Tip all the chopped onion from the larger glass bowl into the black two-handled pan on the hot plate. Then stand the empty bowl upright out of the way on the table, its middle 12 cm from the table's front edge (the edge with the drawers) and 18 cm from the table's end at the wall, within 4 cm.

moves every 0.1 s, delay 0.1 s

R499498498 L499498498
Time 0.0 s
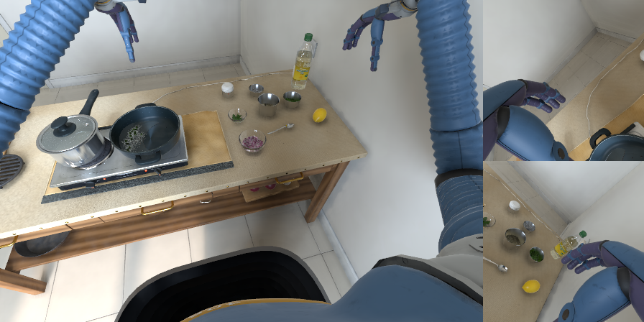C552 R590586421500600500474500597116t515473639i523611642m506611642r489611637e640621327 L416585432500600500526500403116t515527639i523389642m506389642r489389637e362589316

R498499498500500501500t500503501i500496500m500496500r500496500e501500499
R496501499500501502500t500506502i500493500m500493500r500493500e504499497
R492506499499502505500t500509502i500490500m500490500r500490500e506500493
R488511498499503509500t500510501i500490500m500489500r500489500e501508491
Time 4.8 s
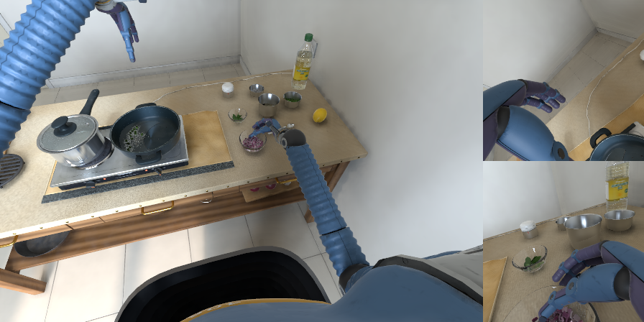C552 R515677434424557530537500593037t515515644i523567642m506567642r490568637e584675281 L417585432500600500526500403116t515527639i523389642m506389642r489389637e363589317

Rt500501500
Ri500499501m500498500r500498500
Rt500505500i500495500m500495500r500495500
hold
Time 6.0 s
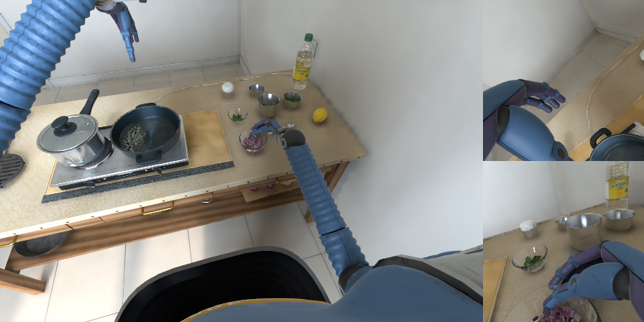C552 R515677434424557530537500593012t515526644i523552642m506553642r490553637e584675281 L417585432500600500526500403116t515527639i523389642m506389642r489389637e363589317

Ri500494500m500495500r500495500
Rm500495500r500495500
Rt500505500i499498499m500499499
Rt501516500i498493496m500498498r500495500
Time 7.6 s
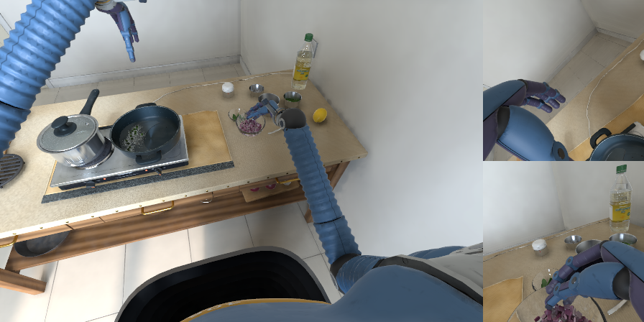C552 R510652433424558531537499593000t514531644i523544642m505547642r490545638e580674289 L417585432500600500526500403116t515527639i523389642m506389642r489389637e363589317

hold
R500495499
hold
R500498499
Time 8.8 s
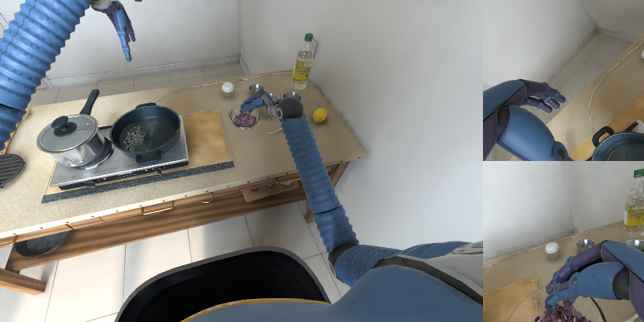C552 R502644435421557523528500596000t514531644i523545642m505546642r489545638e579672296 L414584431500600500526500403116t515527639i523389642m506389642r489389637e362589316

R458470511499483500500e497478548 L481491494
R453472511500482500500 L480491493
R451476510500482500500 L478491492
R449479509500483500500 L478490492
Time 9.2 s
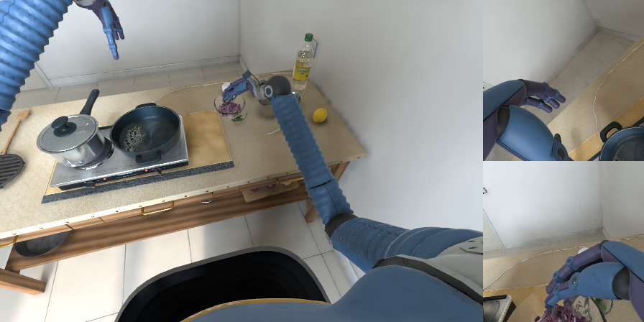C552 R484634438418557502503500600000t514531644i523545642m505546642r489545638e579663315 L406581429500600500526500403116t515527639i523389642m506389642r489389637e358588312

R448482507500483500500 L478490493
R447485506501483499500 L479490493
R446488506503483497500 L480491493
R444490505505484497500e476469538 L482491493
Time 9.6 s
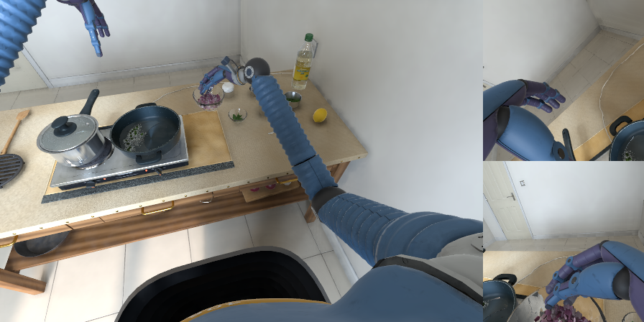C552 R462628441421558483478499598000t514531644i523545642m505546642r489545638e570654331 L397578426500600500526500403116t515527639i523389642m506389642r489389637e353586309

R445493504506485496500e481467537 L484492494
R446496503508486495500e483465536 L487492495
R447498502511489494500e485466533 L490494496
R451499500514492493500e489466530 L494495497
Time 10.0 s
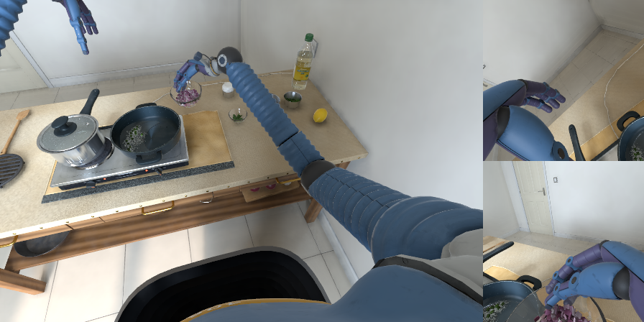C552 R439627442430566473457491590000t514531644i523545642m505546642r489545638e562641346 L390576424500600500526500403116t515527639i523389642m506389642r489389637e350585305

R457501498516495492500e486475520 L498496498
R463502497517498492500e480486510 L500497498
R468504495517499492500e479493504
R472502494517500492500
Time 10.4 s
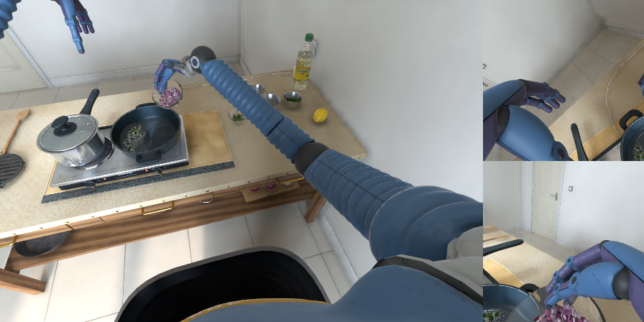C552 R421629442440578485449477583000t514531644i523545642m505546642r489544638e556630354 L388575423500600500526500403116t515527639i523389642m506389642r489389637e349585304

R477501493518500492500
R481499491518500492500
R486496491517501492500
R490493490517501492500
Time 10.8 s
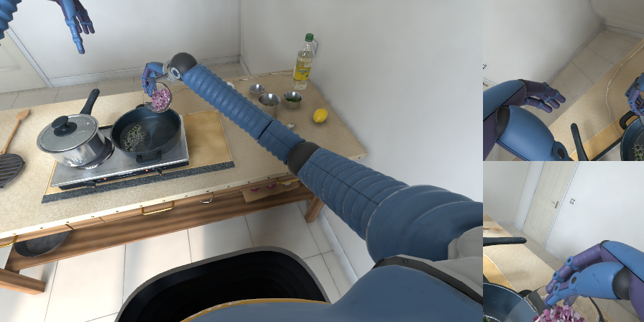C552 R412631441449586506446462575000t515531644i523545642m505546642r489544637e551630354 L388575424500600500526500403116t515527639i523389642m506389642r489389637e350585304

R492491489517500492500
R495489488517500492500
R496489488517500492500
R496490488516500493500
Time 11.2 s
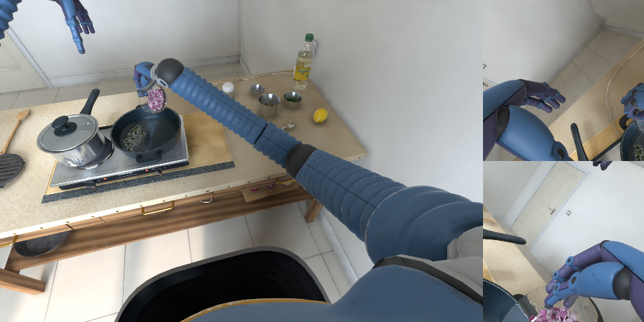C552 R409628438459587529441451564000t515531644i523545642m505546642r489543637e549631353 L388575424500600500526500403116t515527639i523389642m506389642r489389637e350585305

R496491487516500493500
R496492488515500493500
R496492488514500493500
R496493488514500493500i494481490m500490494r501496498
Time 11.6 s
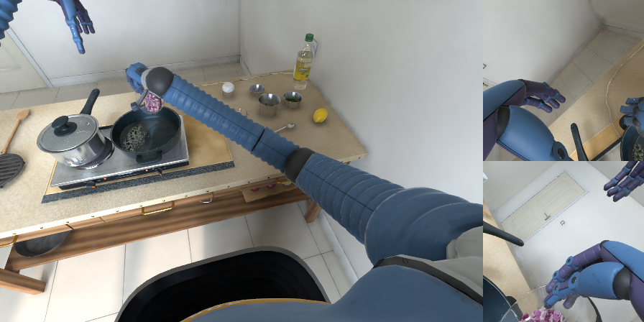C552 R408625434468581548436444552000t515531644i524545642m505545641r489542636e549633352 L388575424500600500526500403116t515527639i523389642m506389642r489389637e350585305

R497494488513500493500
R497496489513500494500
R497496489513500494500
R496497488513500494500
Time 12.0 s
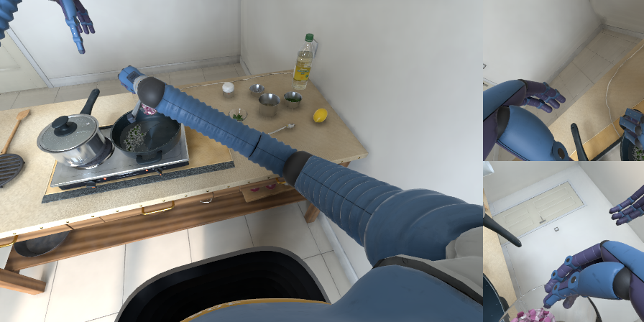C552 R406623430475573564431441541000t516530644i526545643m506545641r490542636e548635350 L388575424500600500526500403116t515527639i523389642m506389642r489389637e350585305

R496497489513500494500
R496498489513500493500
R497498488513500493500t502533495i492481489r500498499e498501498
R497498488513500494500e498502498
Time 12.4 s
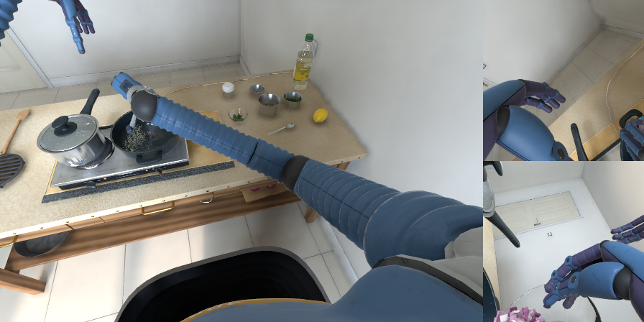C552 R404622427481561577425441529000t516530644i526545643m506545641r490542636e547637348 L388575424500600500526500403116t515527639i523389642m506389642r489389637e350585305

R497497488513500494500
R496496489513500494500
R496493489513500494500
R497491489513500494500
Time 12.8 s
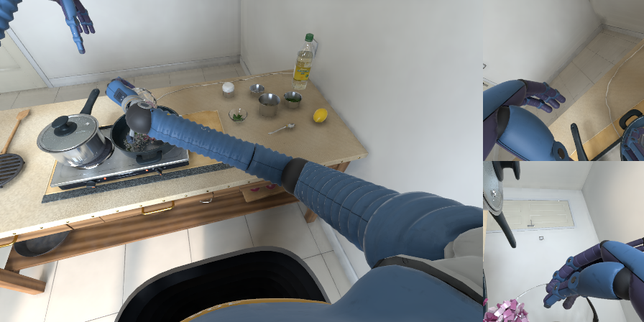C552 R403621423486547587420442518000t516531645i523546643m506545641r490541636e546638347 L388575424500600500526500403116t515527639i523389642m506389642r489389637e350585305

R497491489513500493500t501532495i494479488
R497491490513500493500
R497493490513500494500
R497496491512499495500
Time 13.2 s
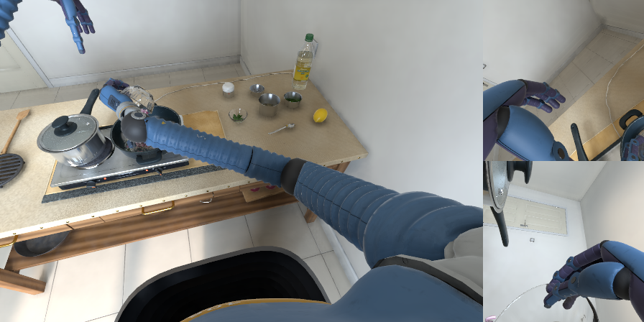C552 R401617419490530595415448507000t516531645i523546643m506545641r490541636e546639346 L388575424500600500526500403116t515527639i523389642m506389642r489389637e350585305

R498498493510499496500
R500499495507500497500
hold
R501498498501500499500
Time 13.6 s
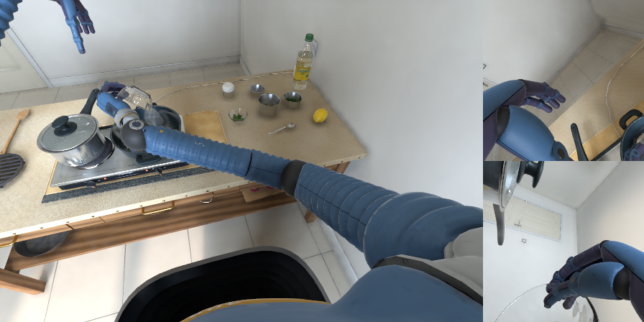C552 R400617417490519598412452500000t516531645i523546643m506545641r490541636e546639346 L388575424500600500526500403116t515527639i523389642m506389642r489389637e350585305

hold
Rt501532495r500499500
hold
hold
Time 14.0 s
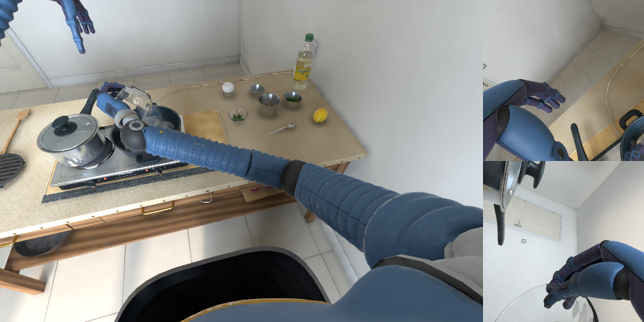C552 R400617417490518598412452500000t516531645i523546643m506545641r490541636e546639346 L388575424500600500526500403116t515527639i523389642m506389642r489389637e350585305

L502497499
R502497499 L503496498
R503497499 L503496498
Re499497502
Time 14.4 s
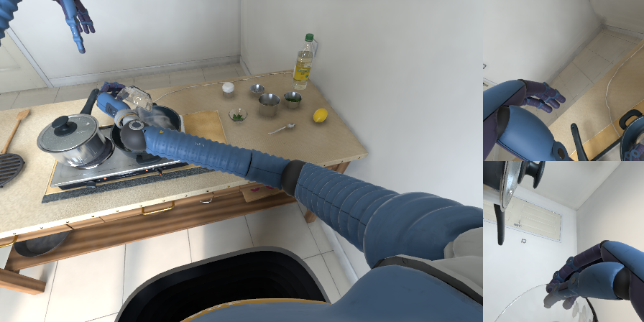C552 R400616417490518598412452500000t516531645i523546643m506545641r489541637e546639346 L389575424500600500526500403116t515527639i523389642m506389642r489389637e350585305

hold
R501498500
Rt500532495i494478488r500499500
R503497499
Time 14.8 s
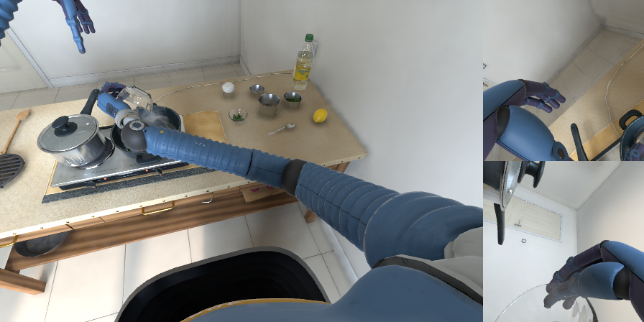C552 R400617417490518598412452500000t516531645i523546643m506545641r489541637e546639346 L389575424500600500526500403116t515527639i523389642m506389642r489389637e350585305

R507495500498500501500
R514494502495501502500
R521492504491501504500
R529491506488501506500e518498504
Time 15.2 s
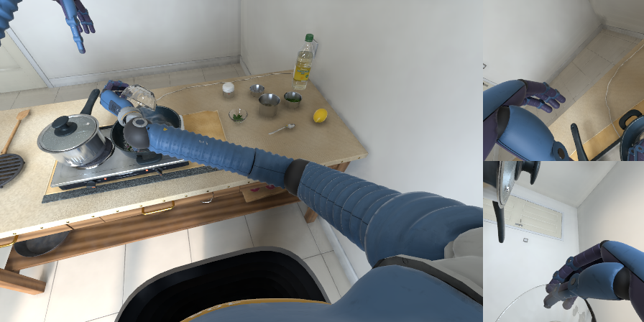C552 R404616418491523597413450503000t515531646i523546643m506545641r489541637e548639346 L389575424500600500526500403116t515527639i523389642m506389642r489389637e350585305

R536490507485502507500e523498505
R542491509483504508500e525500503
R544493509483505508500e524502500
R545494510484506508500e524502497
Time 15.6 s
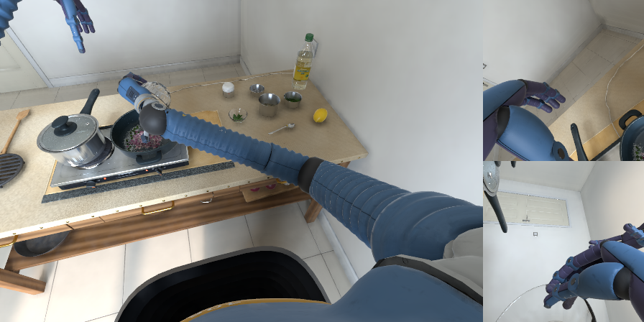C552 R419614421490543590420443519000t515531646i523546643m506545641r489541637e558639348 L389574423500600500526500403116t515527639i523389642m506389642r489389637e350584305

R546495510484507508500e523503496
R546498510485508509500e522505494
R547500510485509509500e522507492
R548500510486510509500e520507491
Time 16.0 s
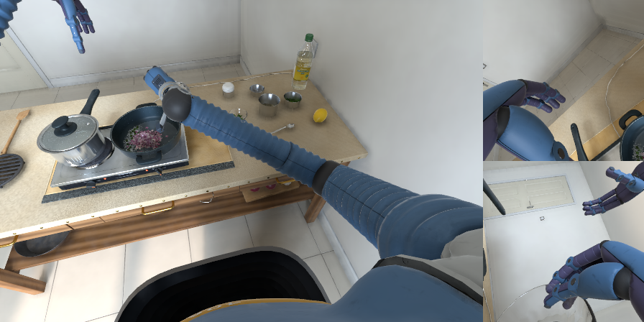C552 R438615425492562578430440540000t515531646i523546643m506545641r489541637e569641346 L389575424500600500526500403116t515527639i523389642m506389642r489389637e349585305

R549501510487510509500e520508490
R549502510488511510500e520509488
R549504509488512510500e519509487
R549504508488512511500e519508486
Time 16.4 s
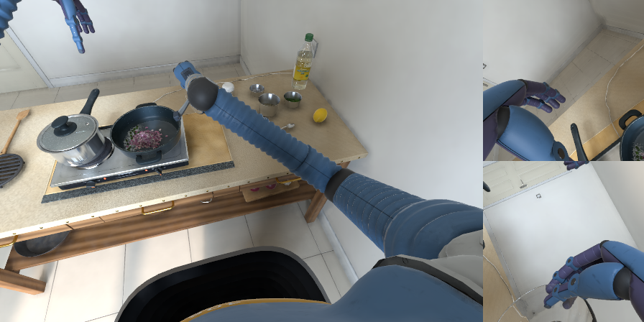C552 R458617429492575566447441560000t515531646i523545643m506545642r489542638e578644341 L388575423500600500526500403116t515527639i523389642m506389642r489389637e349585305

R551505509489511511500
R552505508489511511500
R552507508490512511500
R552508507491512512500
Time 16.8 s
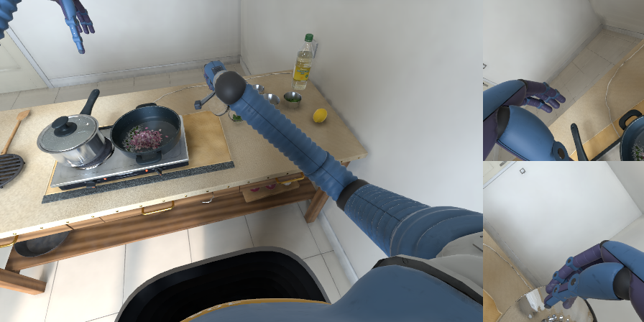C552 R479621432489583554468445577000t515531646i523545643m506545642r489542638e587648334 L388575423500600500526500403116t515527639i523389642m506389642r489389637e349585305

R553509506491511513500e522509480
R554510506491511513500e523508480
R554510506492512513500e521509479
R553510505493512513500e518509477
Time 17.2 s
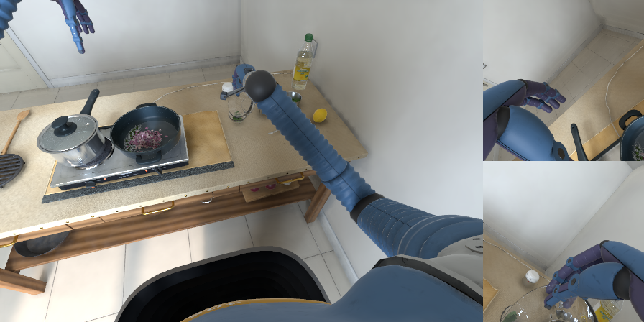C552 R501625435480587545491452587000t514531646i523545643m506546642r489543638e597652325 L388575424500600500526500403116t515527639i523389642m506389642r489389637e349585305

R552511504493511514500e517509475
R551512503493511514500e515510474
R551514503494512514500e514510473
R551514503495512514500
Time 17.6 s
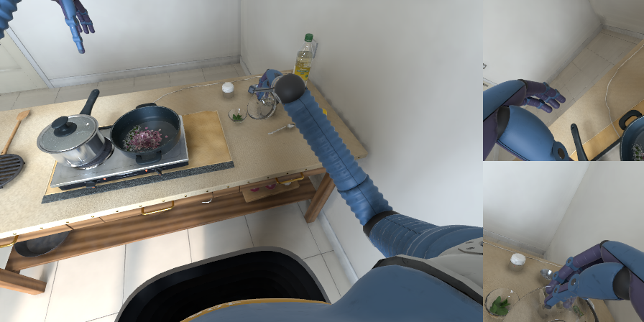C552 R522631437468586540515462591000t514531646i523545643m506546642r489543638e605656314 L388575424500600500526500403116t515527639i523389642m506389642r489389637e349585305

R550514502496511515500
R549516501496511515500t502532493i494480488r501495498
R548516501497511515500
R546516501498512515500
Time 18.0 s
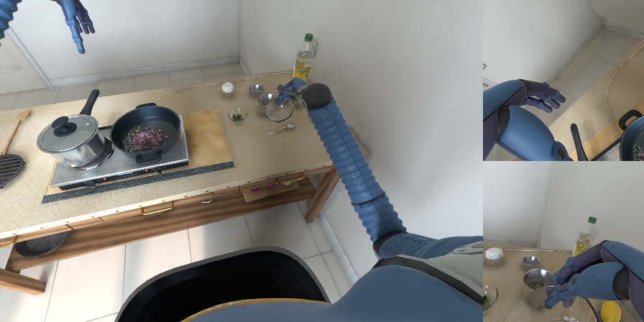C552 R542638438456580541537474589000t514531645i523544642m506546642r489544639e609661301 L388575424500600500526500403116t515527639i523389642m506389642r489389637e349585305

R545518500498512515500e498511473
R545520499498512515500e497511474
R546520499499513515500e493512474
R546523498500514514500t503532495i495482489r501494497
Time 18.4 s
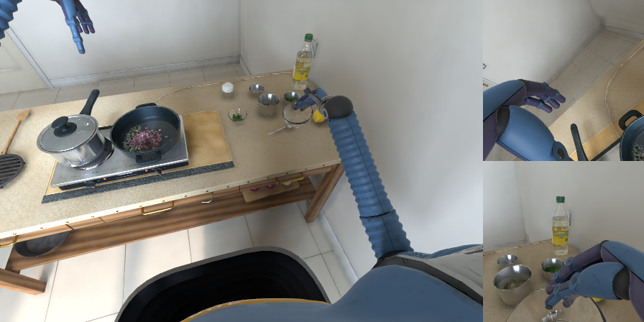C552 R561646439447570548556487582000t513530644i523544642m506546642r489544639e610665289 L388575424500600500526500403116t515527639i523389642m506389642r489389637e349585305

R547525498501514512500
R546528498501513510500
R545532499501512508500
R539534499501510505500
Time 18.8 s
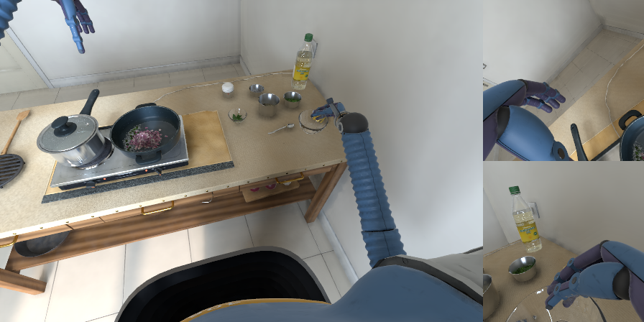C552 R581657440445560559572498569000t513531644i521544642m506546642r489544639e605671278 L388574424500600500526500403116t515527639i523389642m506389642r489389637e349585305

R533535499501507502500e496503488
R523532500
R515527500
R507519500
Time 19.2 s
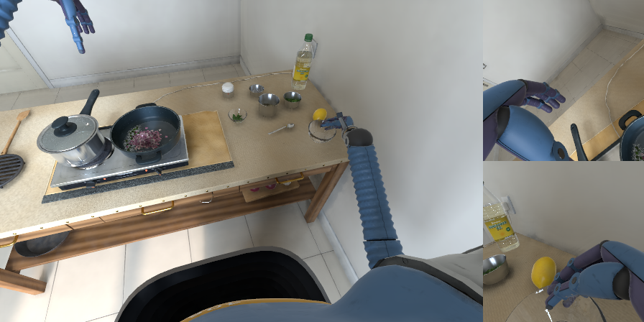C552 R594672440448557564577500563000t513531644i521544642m506546642r489544639e603672272 L388575424500600500526500403116t515527639i523389642m506389642r489389637e349585305

R503512499t505532495i497482490r501493496
R501506499
hold
Rr500495498
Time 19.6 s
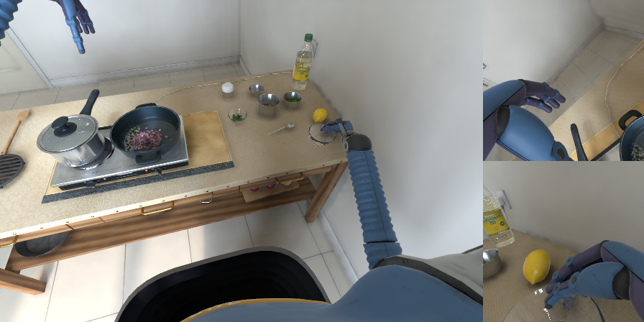C552 R595678440448557564577499563000t515531644i524545643m506546642r490543638e603672270 L388575424500600500526500403116t515527639i523389642m506389642r489389637e349585305

L500498499
R500498499
hold
hold
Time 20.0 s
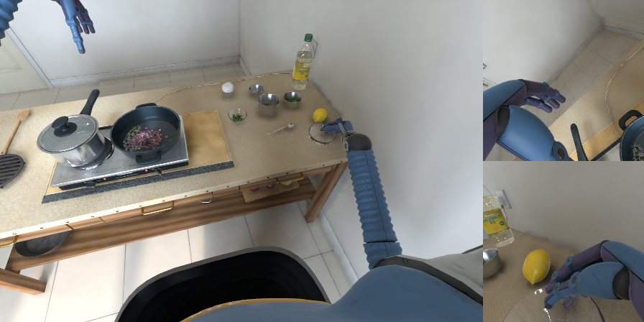C552 R595678440448558563577500563000t515531644i524544643m506546642r489543638e603672271 L388575424500600500526500403116t515527639i523389642m506389642r489389637e349585305

Ri493481489m499489493r501494497
hold
Rt501518499i496489495m499494497r501497498
Rt500502500i500499500m500499500r500499500
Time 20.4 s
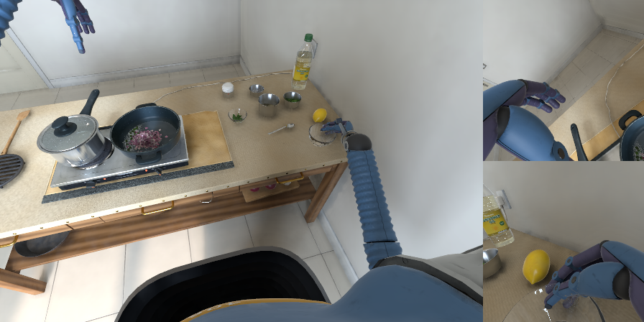C552 R595678440448558563577500563000t515531644i524544643m507546642r489543638e603672271 L388575424500600500526500403116t515527639i523389642m506389642r489389637e349585305

Rt500499500i501500500m500501500r500501500
Ri500501500
Rt500499500i500501499m500501499r500501500
Rr500501500
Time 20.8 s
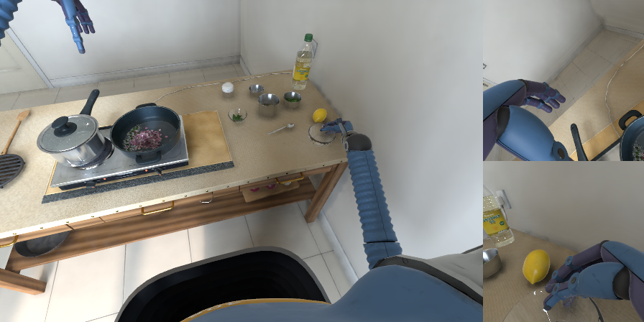C552 R595678440448558563577500563004t515529644i525547643m507548642r489544639e603672271 L388575424500600500526500403116t515527639i523389642m506389642r489389637e349585305

Rt500496500i500504499m500504499r500505500
Rt499491500i500511499m500511500r500509499
Rt499487500i499516499m500513500r500514499
Rt500487500i499515500m499513501r500516499
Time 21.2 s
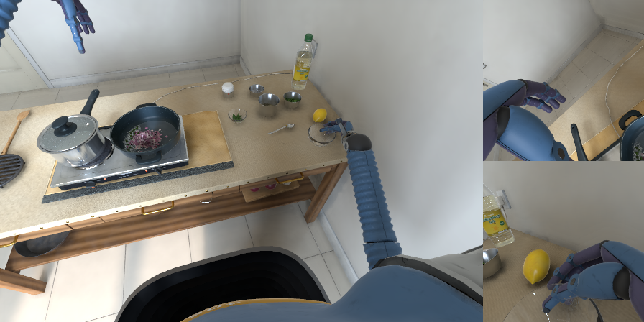C552 R595678440448557564577500563016t515523644i525554642m507555642r489551638e603672271 L388575424500600500526500403116t515527639i523389642m506389642r489389637e349585305

Ri499510501m499509501r500513500
Rt500497500r500508500
R500497499t500501500i499501500m500502500
R501494498t500503500
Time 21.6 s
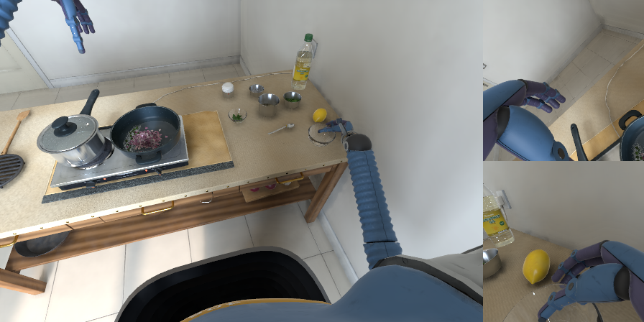C552 R595678440448557564577500563039t515513644i523567643m506566643r489566638e603672271 L388575424500600500526500403116t515527639i523389642m506389642r489389637e349585305

R502488495500501501500t500503500
R503481491
R503473487
R504465483t500501500
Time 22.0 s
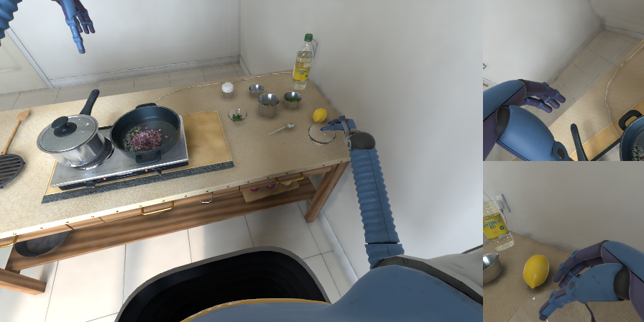C552 R596672438448557564578500562036t515516644i523566642m506566642r489567638e603672270 L388575424500600500526500403116t515527639i523389642m506389642r489389637e349585305

R504460480
R502459478e513496493
R499463479e512496493
R499469481
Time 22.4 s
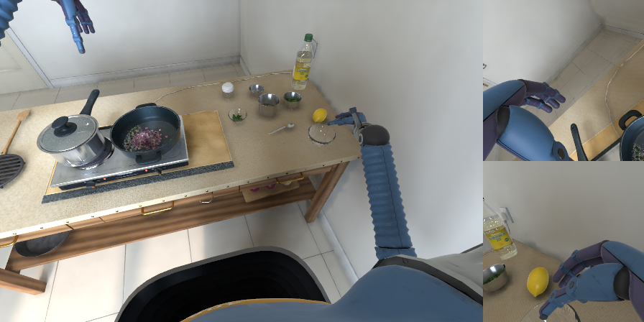C552 R598656430449557564578500562035t515516644i523566642m506566642r489567638e608671266 L388574424500600500526500403116t515527639i523389642m506389642r489389637e349585305

R499476485
R498484490
R498491494
R500495497
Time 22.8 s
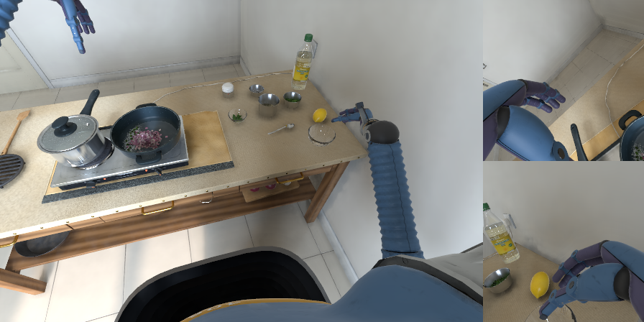C552 R597648425449557564578500562035t515516644i523566642m506566642r489567638e610671264 L388575424500600500526500403116t515527639i523389642m506389642r489389637e349585306

hold
R500498499
hold
hold
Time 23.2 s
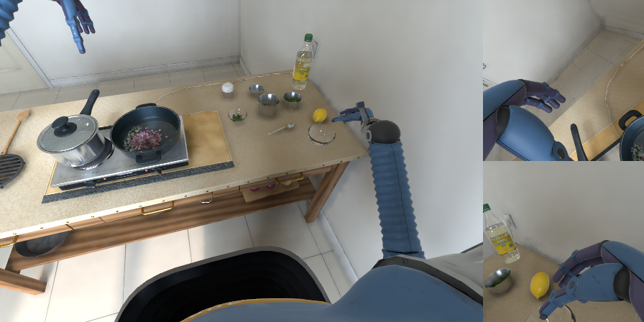C552 R597648424448557564578500563035t515516644i523566642m506566642r489567638e610671263 L388575424500600500526500403116t515527639i523389642m506389642r489389637e349585306

hold
R498498499
hold
hold
